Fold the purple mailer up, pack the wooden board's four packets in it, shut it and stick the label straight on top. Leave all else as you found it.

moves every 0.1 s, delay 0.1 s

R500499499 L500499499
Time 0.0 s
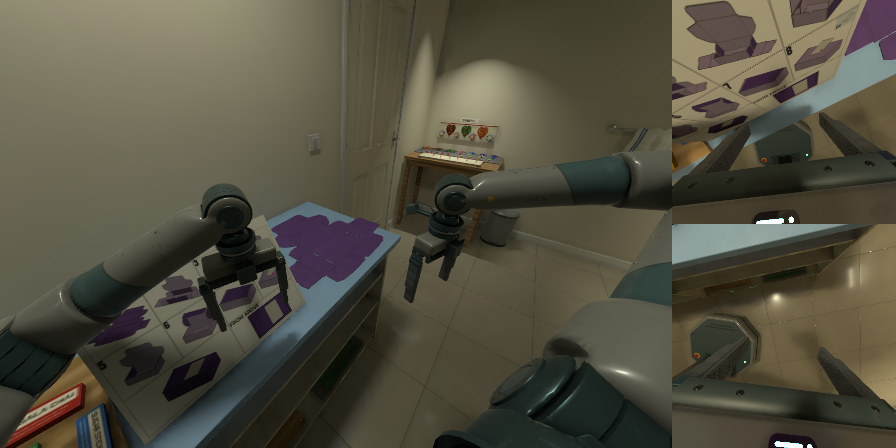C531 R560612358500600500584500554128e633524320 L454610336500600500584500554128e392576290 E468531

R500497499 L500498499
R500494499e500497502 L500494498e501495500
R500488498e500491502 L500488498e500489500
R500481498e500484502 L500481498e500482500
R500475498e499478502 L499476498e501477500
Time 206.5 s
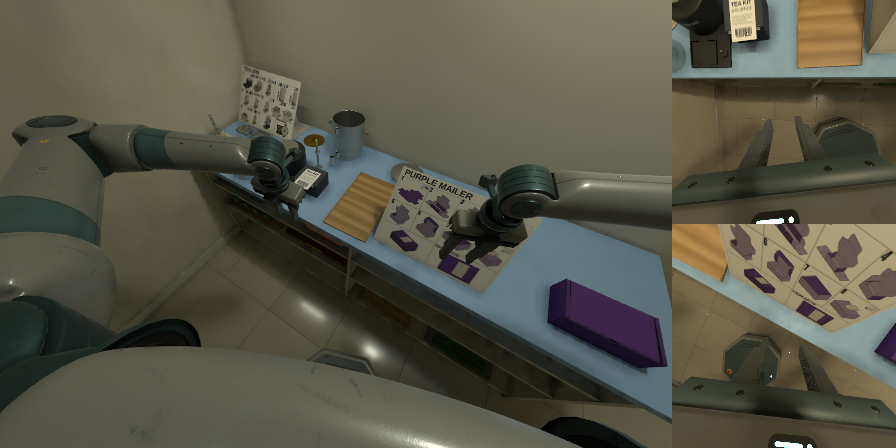C554 R579634322502600507598500479056e652548280 L461641364496597525589515458041e381562336 E512554

L495517556531538516495e498512497
L493517556531538516500e492515492
L492517555531538515495e487514488
L491518554531538515500
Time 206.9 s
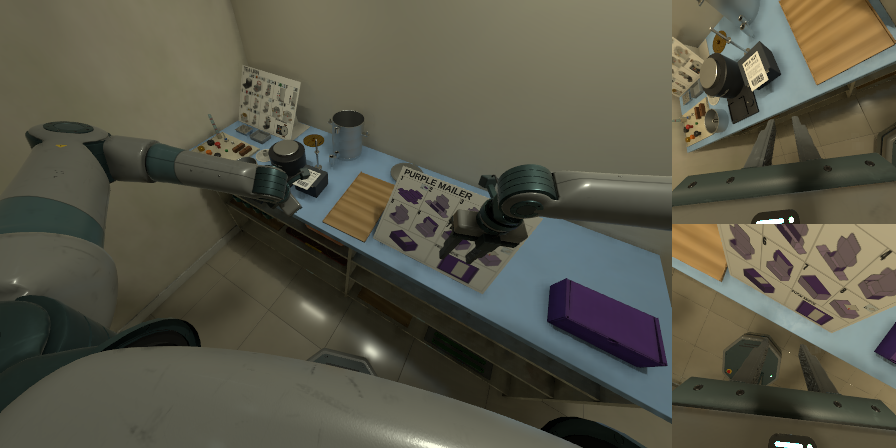C554 R579634322502600507598500479056e652548280 L459648383497582557561547436031e381565336 E512554

L491518553531539515500
L492519553531539515500
L494521550531538515500
L497525542528535514500
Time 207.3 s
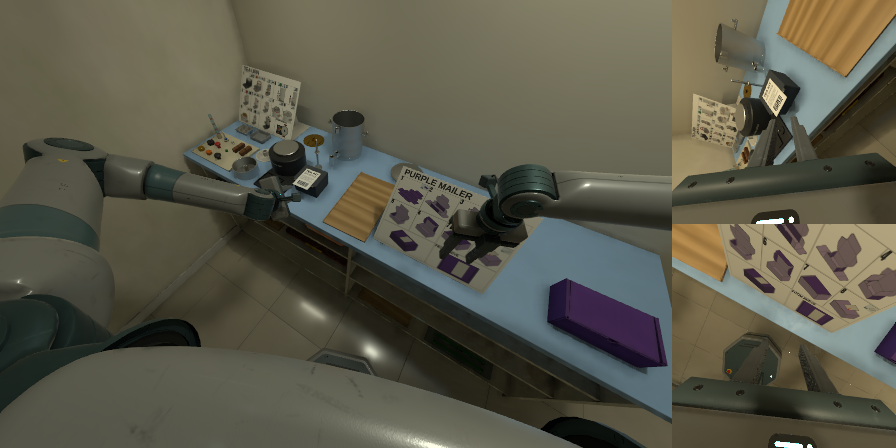C554 R579634322502600507598500479056e652548280 L457654402514560579523576439026e376570331 E512554

L501528533525532513500
L504530525521528512500e502545484
L505531518515520509500e506546485
L504528511509512506500
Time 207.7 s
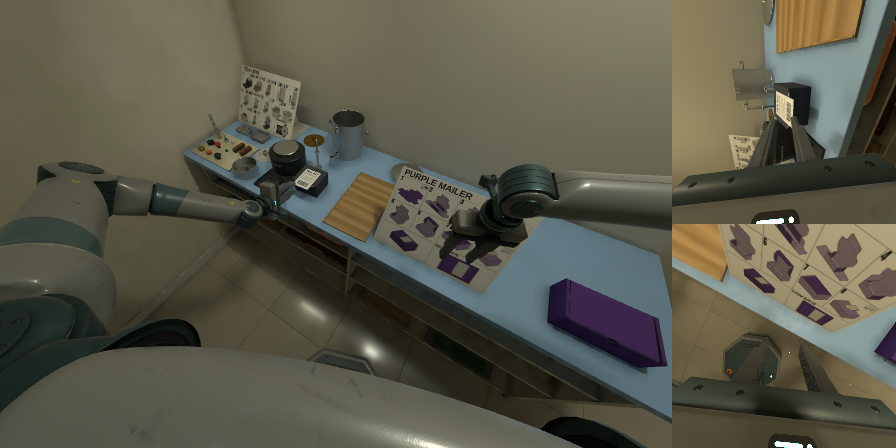C554 R579634322502600507598500479056e652548280 L457662415537539584492592461026e375581326 E512554

L503519506
L502510502
L502503501501501500500
hold
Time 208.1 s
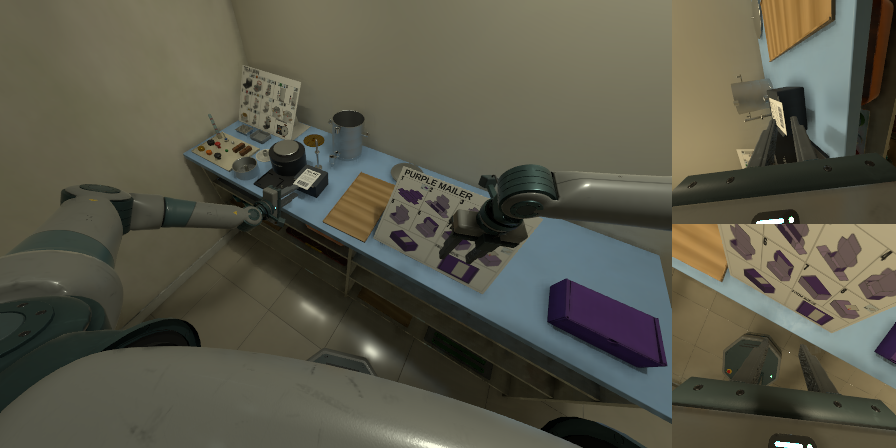C554 R579634322502600507598500479056e652548280 L458670418544535583483594469026e377590323 E512554

hold
hold
hold
hold
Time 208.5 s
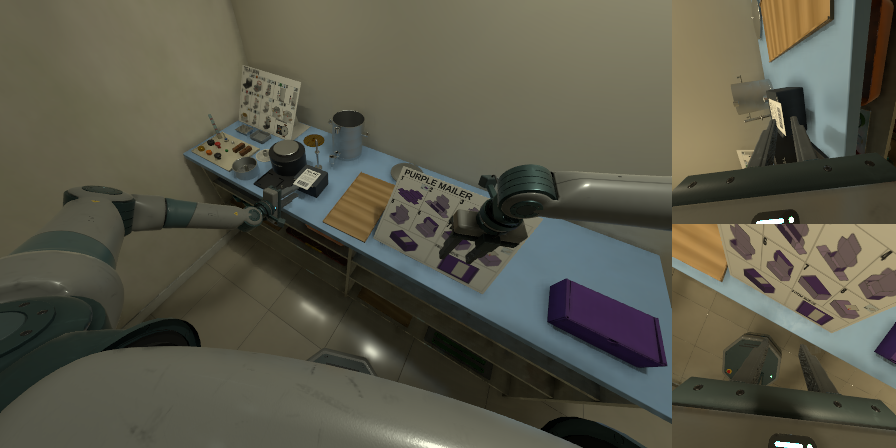C554 R579635322502600507598500479056e652548280 L458670418545534583483594470026e377591323 E512554

hold
L499498499
hold
hold
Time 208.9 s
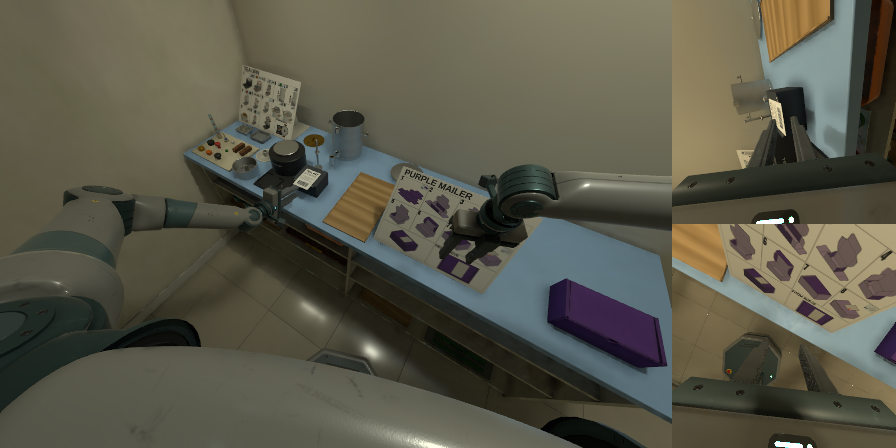C554 R579635322502600507598500479056e652548280 L458670418545535583483594470026e377591323 E512554

hold
L503502507
L506504516
L510505523
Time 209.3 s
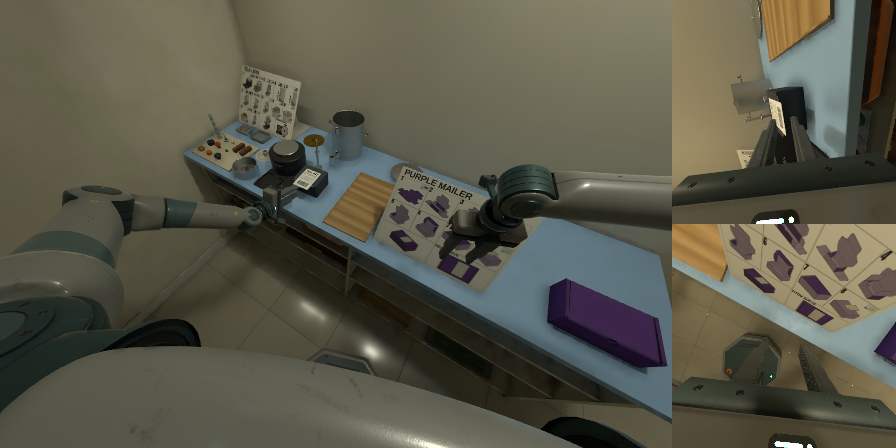C554 R579634322502600507598500479056e652548280 L458670419545534583483594470026e377591323 E512554

L511503525
L511501521
L508500516
L506499509
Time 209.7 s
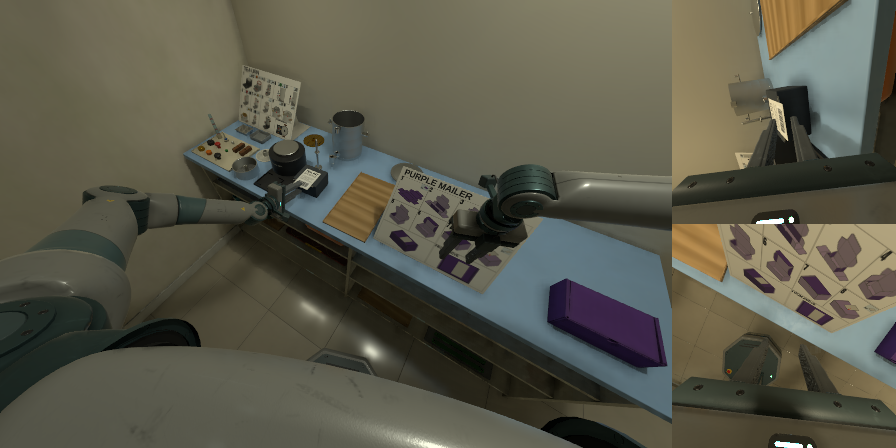C554 R579635322502600507598500479056e652548280 L461672427545534583483594470026e382594326 E512554

L502499504
hold
L500498500500500500474
Le504499504
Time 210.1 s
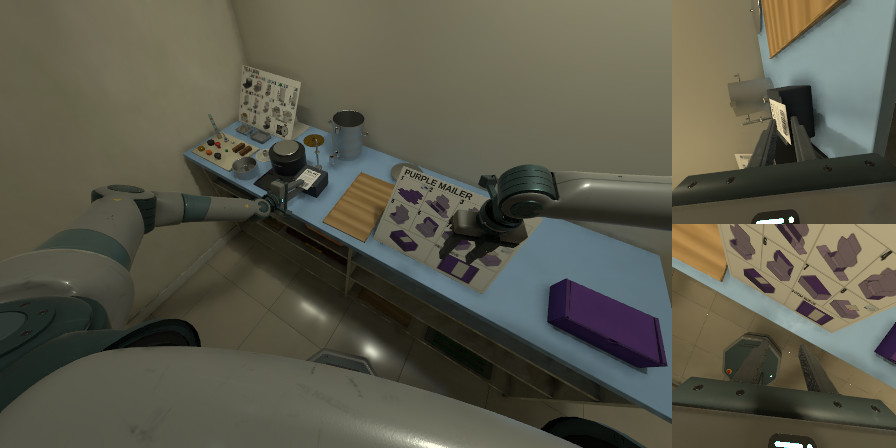C554 R579634322502600507598500479056e652548280 L462672429545534583483594470026e385594328 E512554

hold
hold
hold
hold
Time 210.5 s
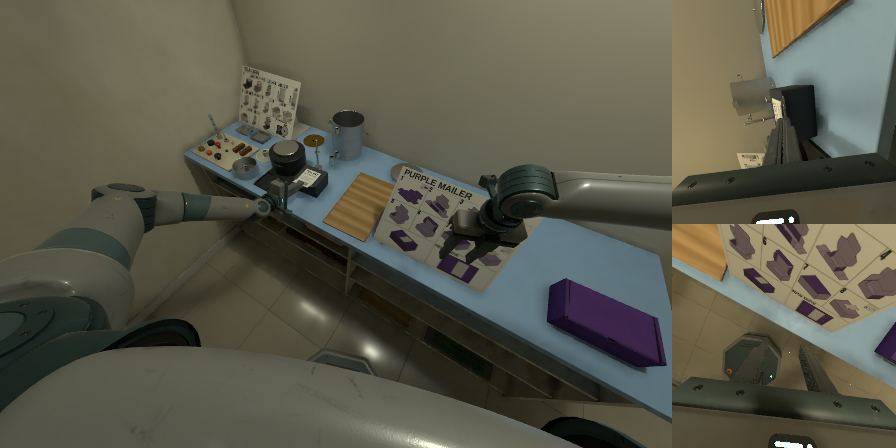C554 R579635322502600507598500479056e652548280 L462671430545533583484594471000e385594329 E512554

hold
hold
L500495498
L499486497
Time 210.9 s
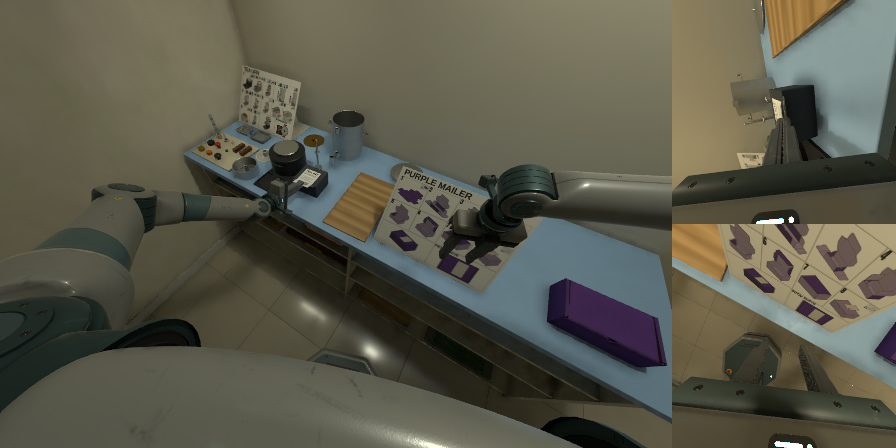C554 R579635322502600507598500479056e652548280 L462671430545533583484594471000e385594329 E512554

L497475492
L494466487
L490462479
L489460474e473470491
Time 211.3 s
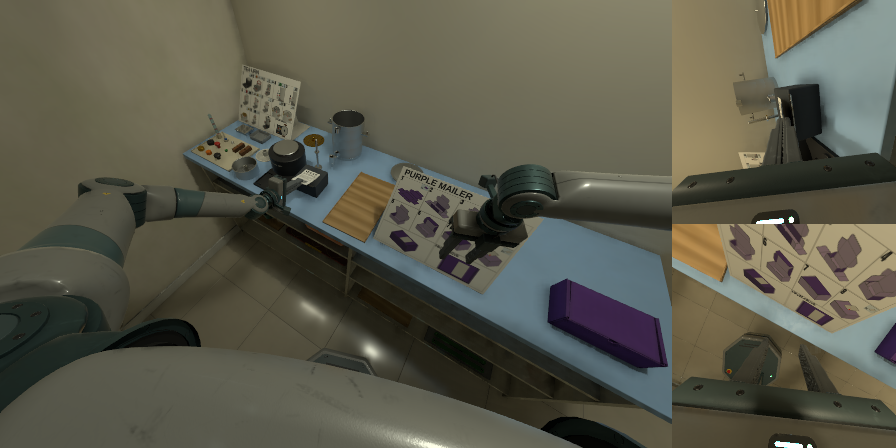C554 R579635321502600507598500479056e652548279 L461665428544535583483594470000e381588327 E512554

L488459466e470469487
L491458459e469469484
L500463450e474476484
L512469444501499500500e483484489
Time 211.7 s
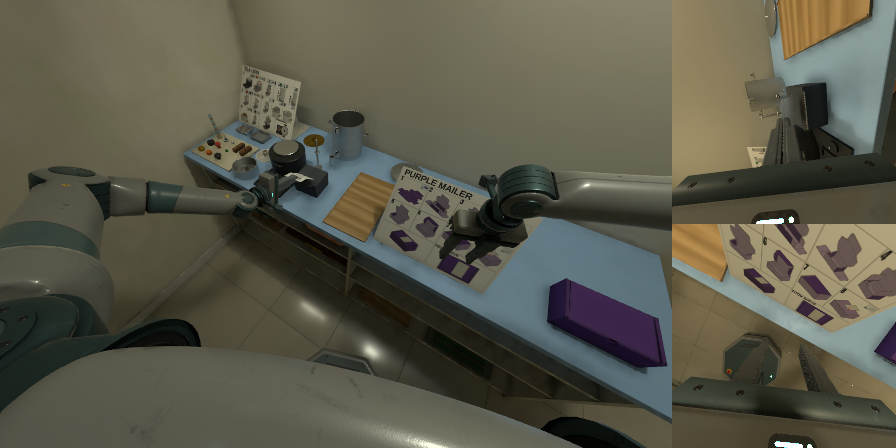C554 R579634322502600507598500479056e652548280 L458652418544535583483594470000e371578324 E512554

L527479442e497496498
L539487444500498500500e509506507
L546493446500498499500e518515513
L548497446e525521516
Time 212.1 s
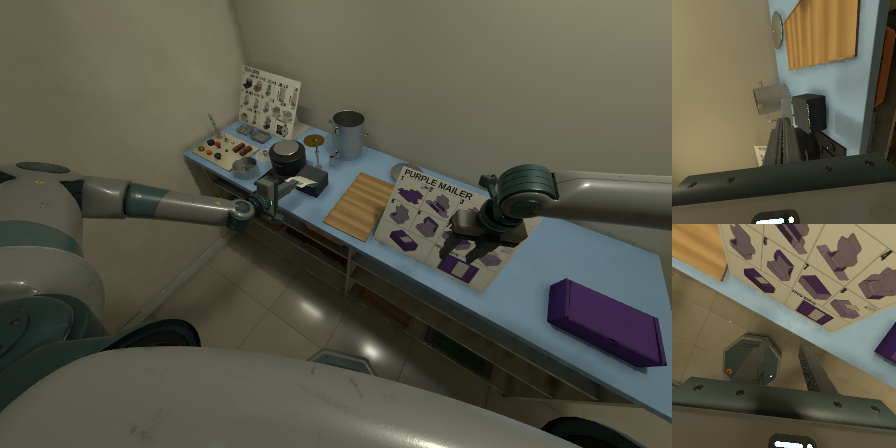C554 R579634322502600507598500479056e652548280 L464644401543534583484594470000e367575322 E512554

L547497447500498500500e530524518
L546497448500498500500e535527519
L547497448e540531519
L547497449501498500500e544535518
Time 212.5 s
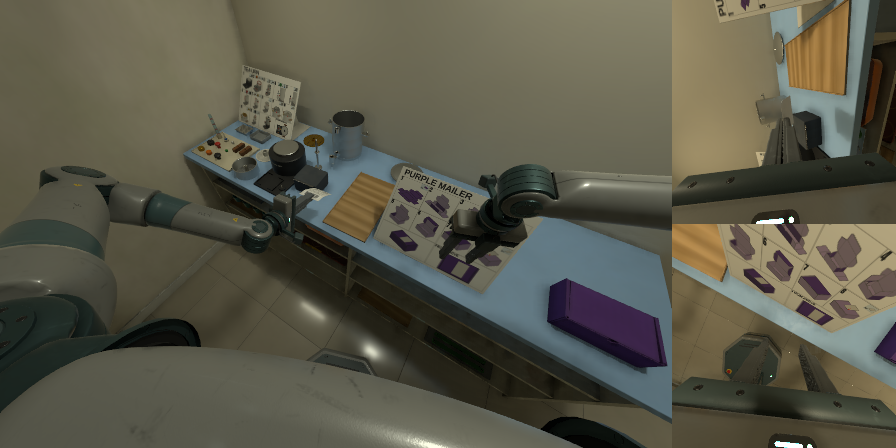C554 R579634322502600507598500479056e652548280 L479643384541535584485594469000e376582327 E512554

L547496449e549537517
L547496448500498500500e554540514
L546496448500498500500e559542511
L546497448500498500500e563543507
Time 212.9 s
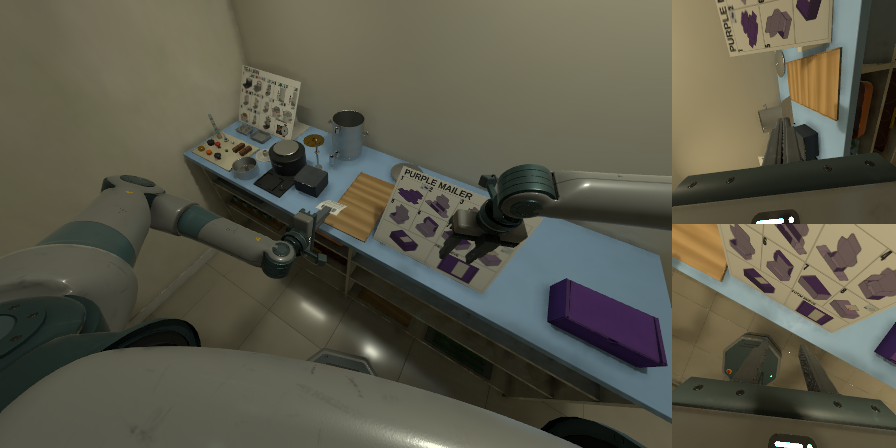C554 R579634322502600507598500479056e652548280 L495642368540534585485594469000e390593332 E512554

L546498448e567543503
L545498449500498499500e568542498
L539498456e559537495
L530498466e543532489
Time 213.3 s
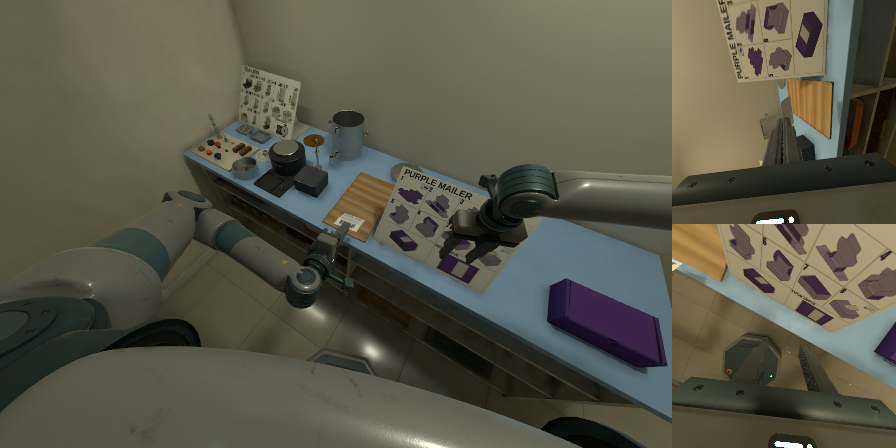C554 R579634322502600507598500479056e652548280 L510642351538535586486594469000e411607334 E512554

L519498478e523525488
Le508518488
L503499495
hold
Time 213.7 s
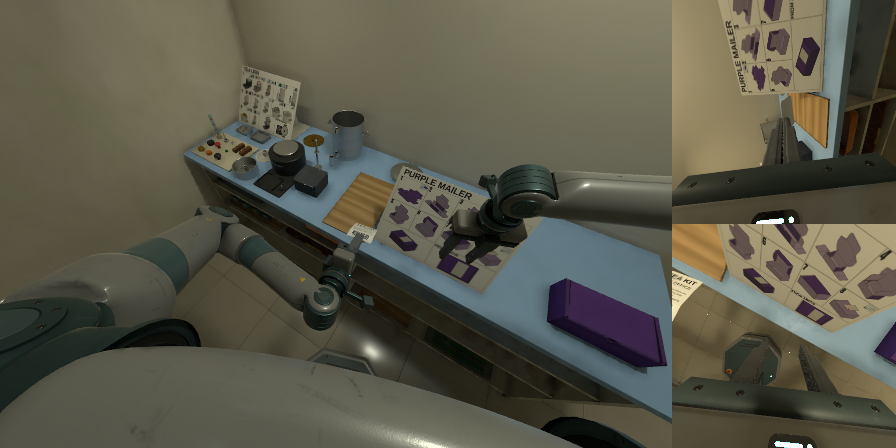C554 R579635322502600507598500479056e651548280 L518641342537535586486594468000e422617331 E512554

hold
hold
hold
hold
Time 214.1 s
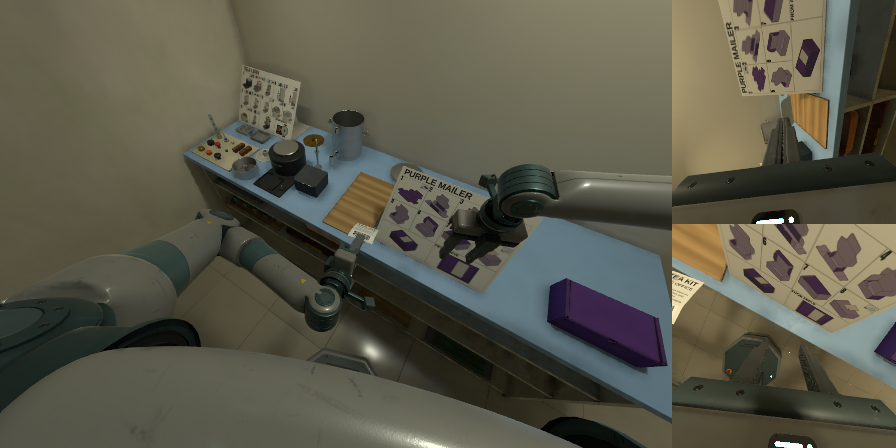C554 R579634322502600507598500479056e651548280 L518641342537534586486594468000e422618330 E512554

L498500499
hold
L498500499
L498499499
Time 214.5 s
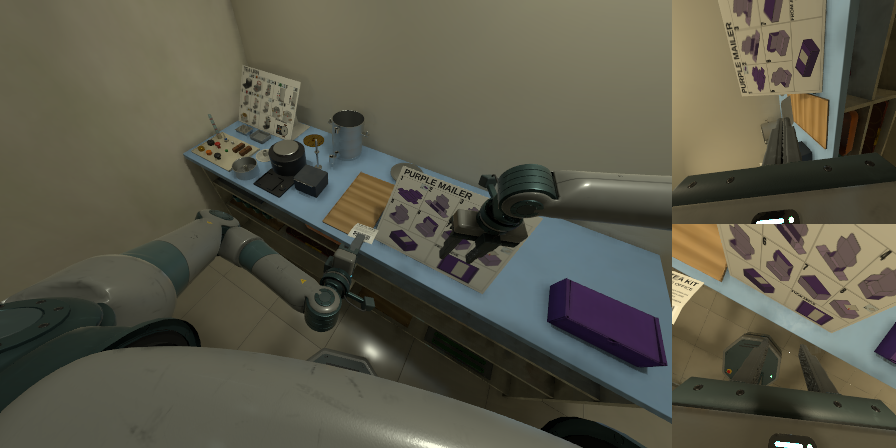C554 R579634322502600507598500479056e651548280 L518642342537534586486594468000e422618330 E512554

hold
hold
B500499500
B499494499
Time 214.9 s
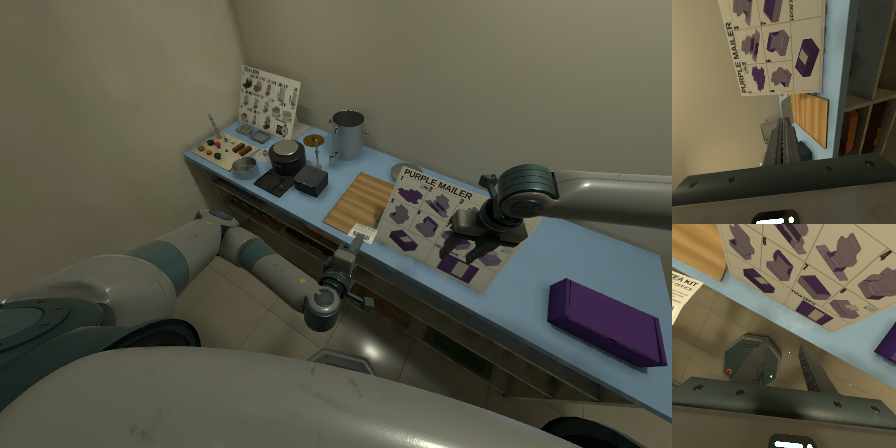C554 R579634322502600507598500479056e651548280 L518642342537534586486594468000e422618330 E512554

B497485498
B495476496
B494469495
B492462493
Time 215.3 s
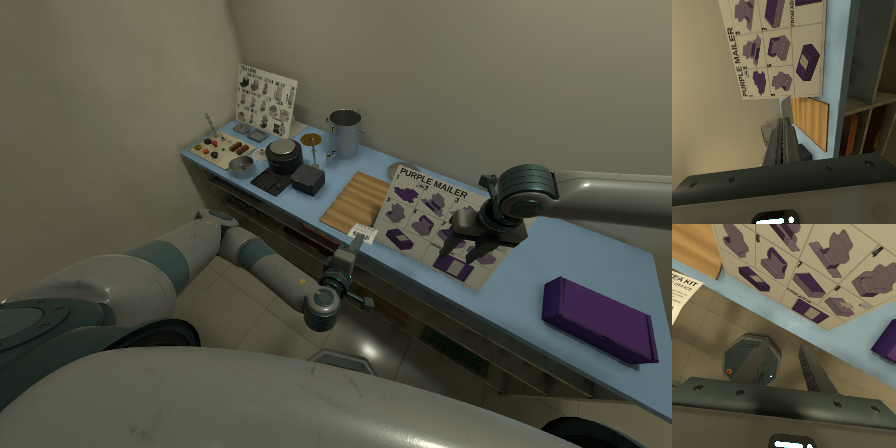C554 R580634321502600507598499479056e653547279 L519642342538534586487594468000e423618329 E512554

B491455492
B490449491
B489443490
B487439489
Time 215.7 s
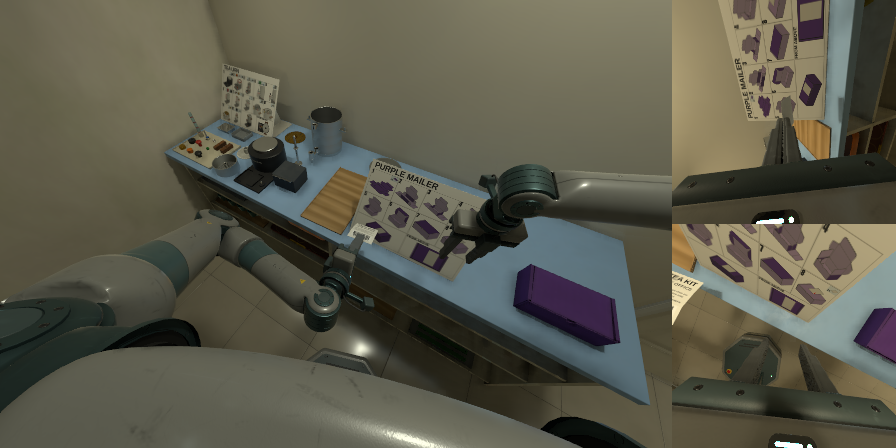C554 R579634322502600507598500479056e652548280 L518641342538534586487594468000e422618329 E512554

B487435488
B486432488
B486430488
B485429487
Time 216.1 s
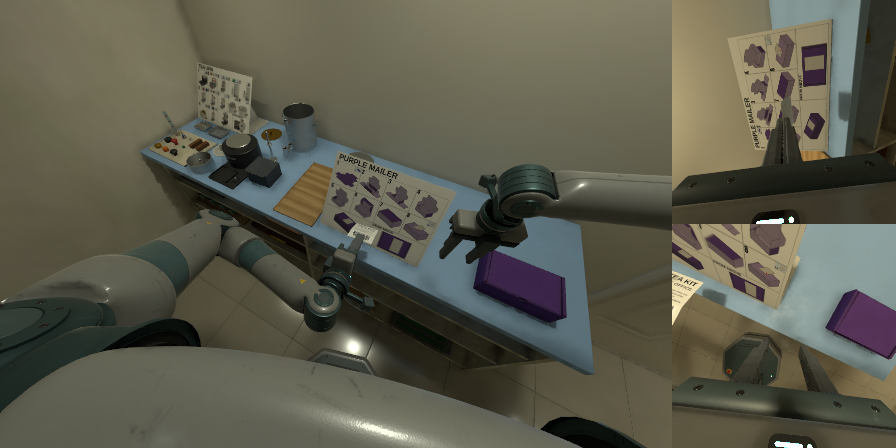C554 R579634322502600507598500479056e652548280 L518641342538534586486594468000e422618329 E512554

B486429487
B486429487
B486431488
B486434488
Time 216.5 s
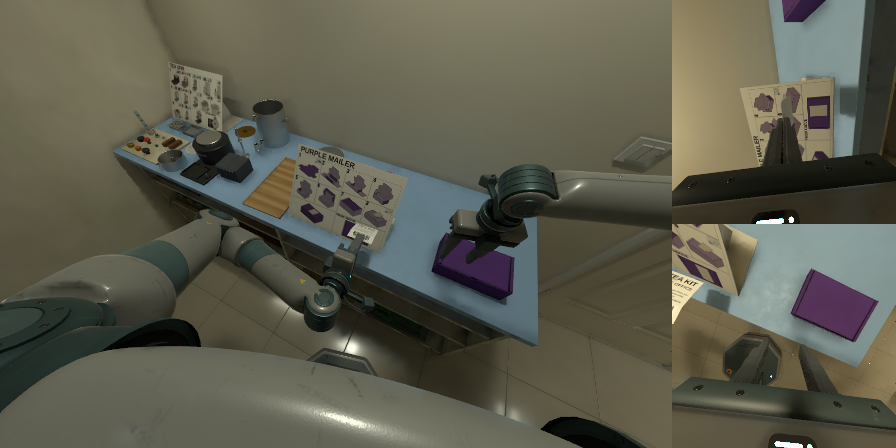C554 R579634322502600507598500479056e651548280 L518641342537534586486594468000e422618330 E512554

B487438489
B488442490
B490447491
B491453491
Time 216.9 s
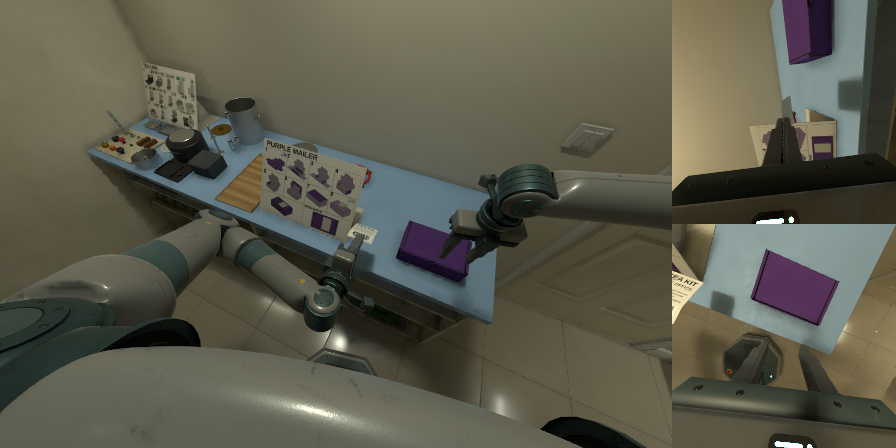C554 R579634322501600507598500479056e651548281 L518641342537534586486594469000e421618330 E512554

B492460492
B493467494
B495475496
B497483497
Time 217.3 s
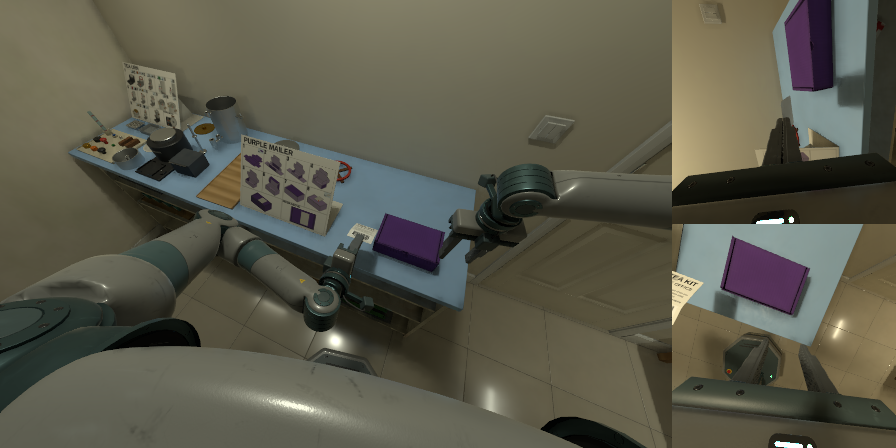C554 R578635322501600507598500479056e650548281 L517641342537534586486594468000e420618330 E512554

B498491498
hold
hold
hold
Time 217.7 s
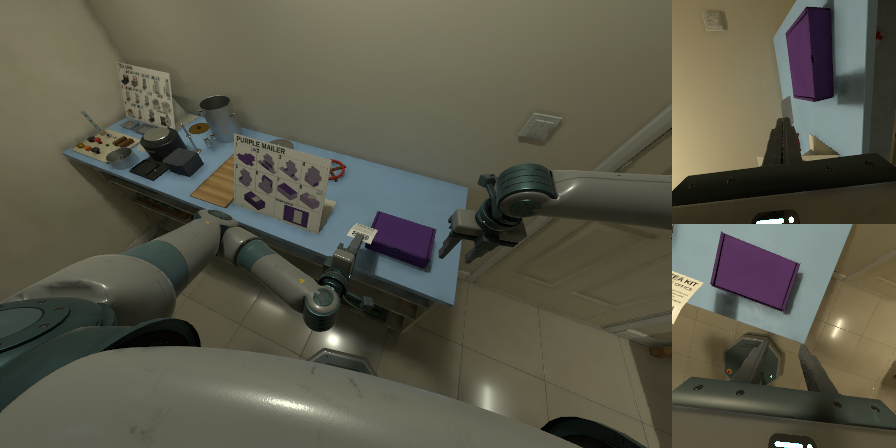C554 R578634322501600507598500479056e650548281 L517642342537534586486594468000e420618330 E512554

hold
hold
hold
hold
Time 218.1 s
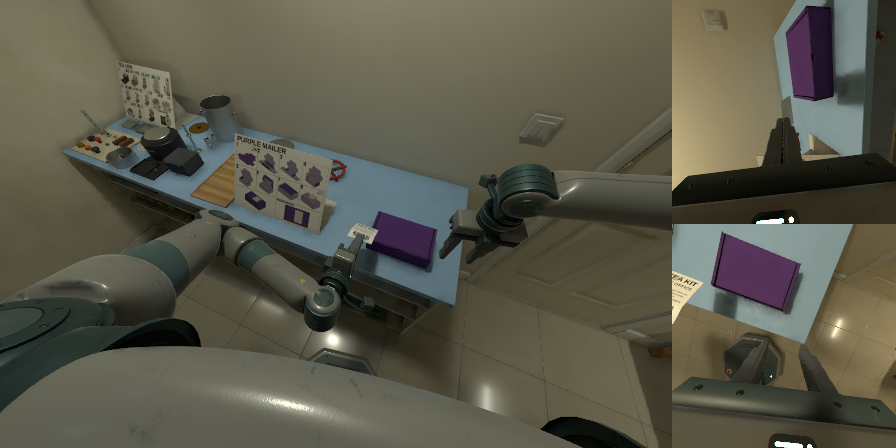C554 R579634322502600507598500479056e652548280 L518641342537534586486594468000e422618330 E512554

hold
R497502520498502501492 L517500508
R496505541495504501484 L536502517
R495507559493506502500 L552502524e544498509
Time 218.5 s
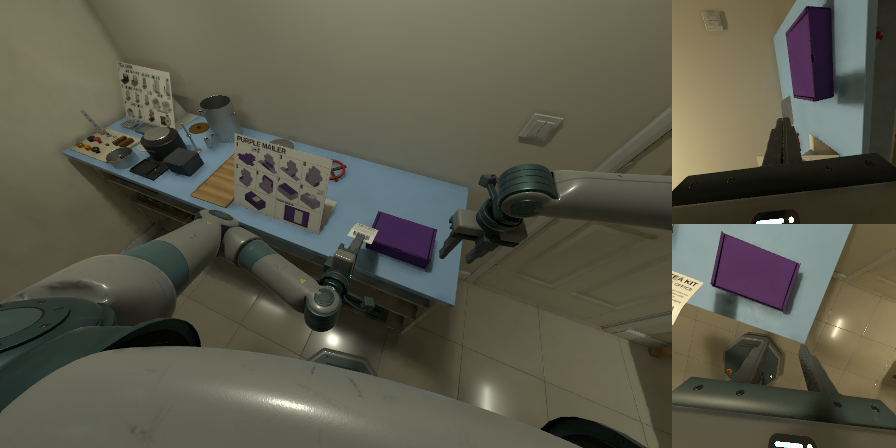C554 R579635323501600506598500479049e651548281 L519642343537534586486594468000e422618330 E512554

R495508566493506502493 L557503527500499500500e548496509
R495508568493506502500 L558504526e549496507
R495507566494506502493 L558506524e548496504
R495506565494506502500 L556514522e545499500
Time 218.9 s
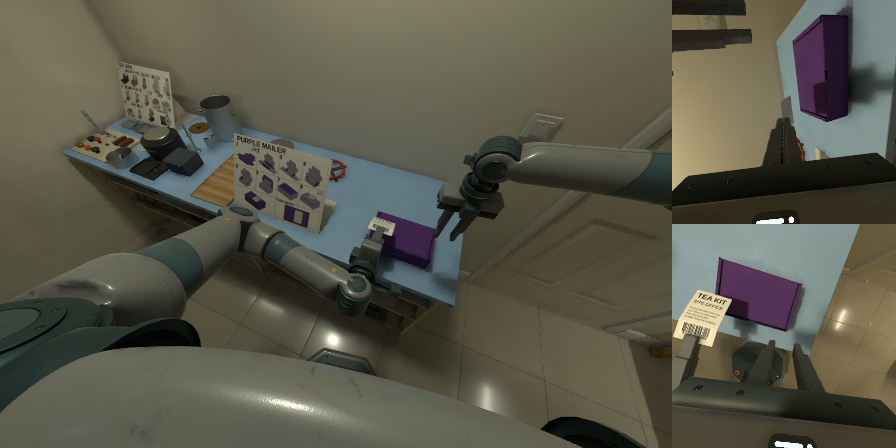C554 R578638343499600498596500473033e642549293 L536643351537534587486594469000e437618332 E512554

R495506566494506503500 L552520520e541502497
R495506567494506503500 L542523516e532504495
R495506565494506502500 L531521511e523504494
R495504555495505501500 L518515506e514502496
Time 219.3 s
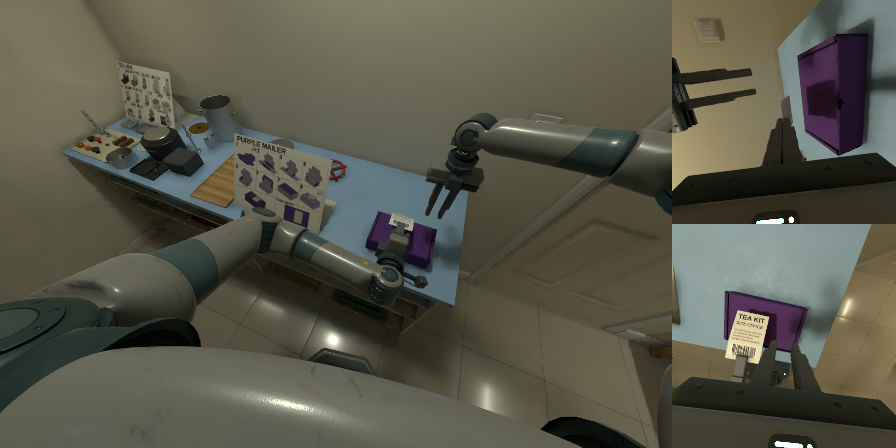C554 R576640365496599489594501466026e629552306 L554649358536534587487594469000e451618331 E512554

R495503541496504501500 L509509502
R496502524
R498500512
hold
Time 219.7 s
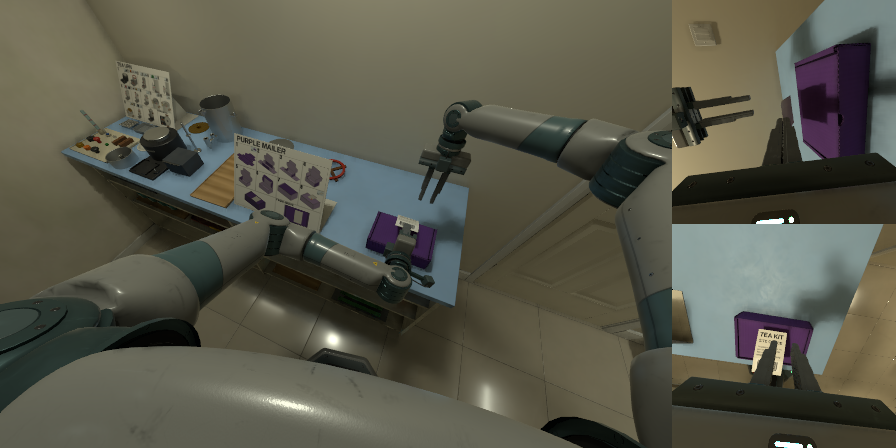C554 R575642380493598483592500461026e616556315 L559653360536534587487594469000e455619330 E512554

R500499501
hold
hold
hold
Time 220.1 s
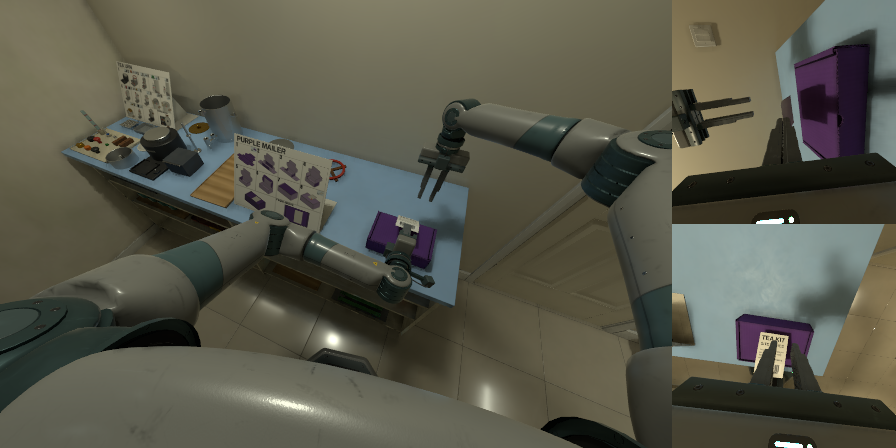C554 R575642381493598484592500461026e614556316 L559653360537534587487594469000e455619330 E512554

hold
hold
hold
hold
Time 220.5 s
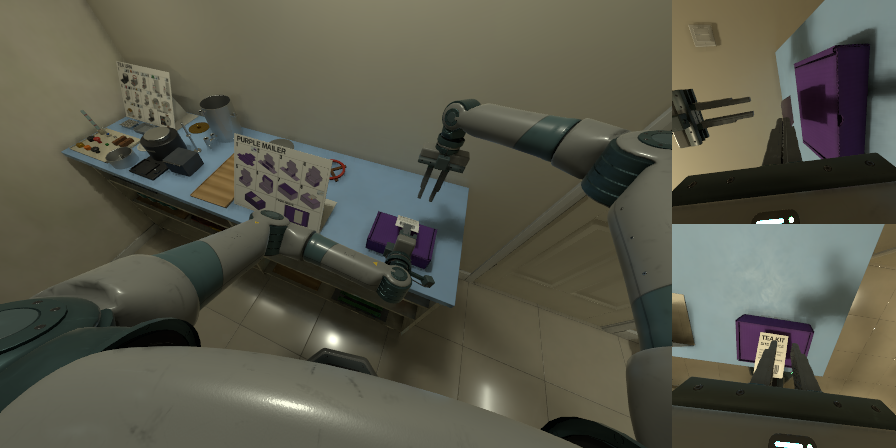C554 R575642381493598484592500461026e615556316 L559653360537534586487594468000e455619330 E512554

R498498499 L500499499
hold
hold
R486516491500501500500 L498509499
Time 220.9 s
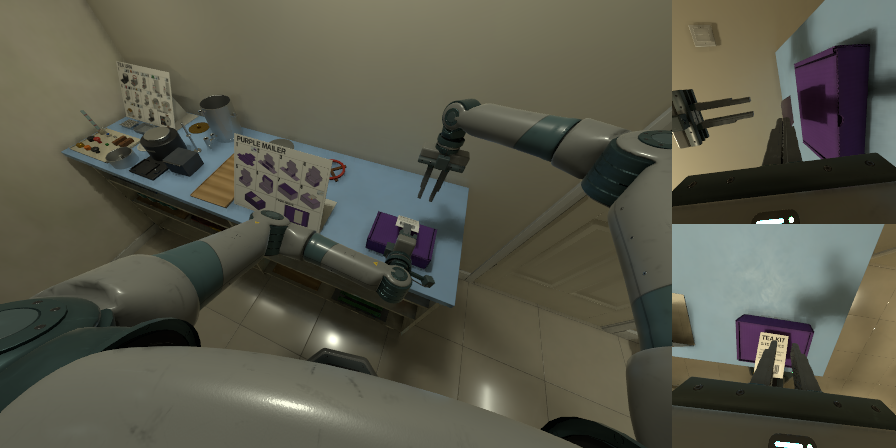C554 R575642381493598484592500461026e614556316 L559653360537534586487594468000e455619330 E512554

R474534484 L497519498
R469552479e490529503 L496523498
R474558482e488533502 L497519498
R483553487e487530503 L497514498
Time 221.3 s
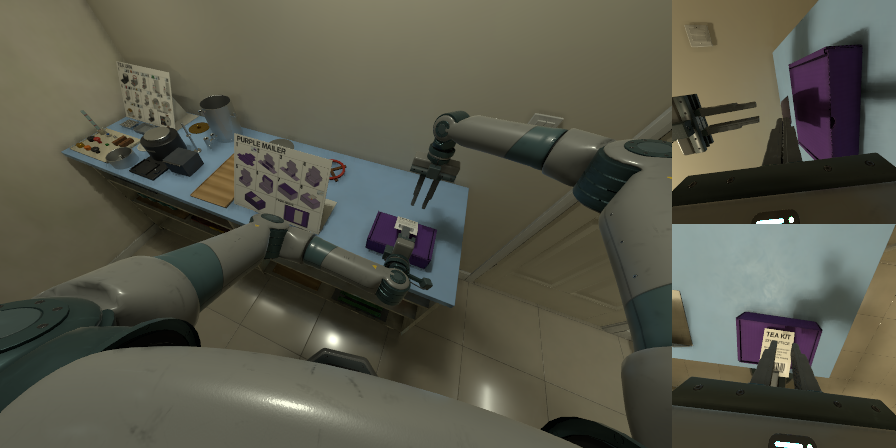C554 R569650378493598484592500460026e613561317 L559658360537534587486594469000e455621328 E512554

R492544493 L498511497
R497528497 L499510495
L499510494
L498512493
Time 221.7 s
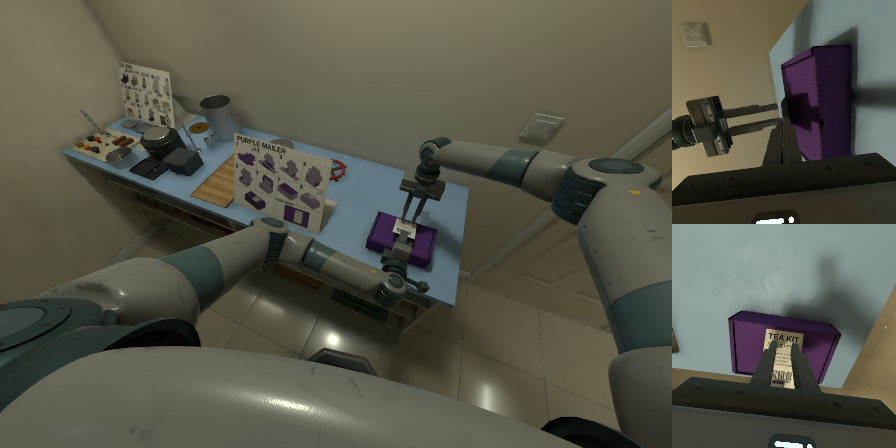C554 R565666375493598484592500460026e610569317 L558662359537534587487594469000e455623326 E512554

R499501498 L496512493
R499508498 L496509495
R499516498
R499518499
